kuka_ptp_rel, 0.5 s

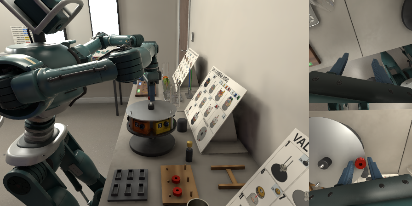R joints 100 -2 -91 80 -80 90 -110, 417 99 185, 0 0 -100, -20 98 0, 36. L joints 134 76 -125 124 -77 92 14, 349 330 197, 0 0 -100, -51 -86 0, 62. Torso joints 411. Base. Camera 424 -774 505, 1 93 -37, 100 -2 -2

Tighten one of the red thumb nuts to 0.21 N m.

R: PTP_REL {A1 -0.46, A2 -0.04, A3 0.57, A4 -0.18, A5 -0.45, A6 0.67, A7 -37.11}
L: PTP_REL {A1 0.05, A2 -0.03, A3 0.03, A4 -0.01, A5 0.06, A6 0.05, A7 0.02}
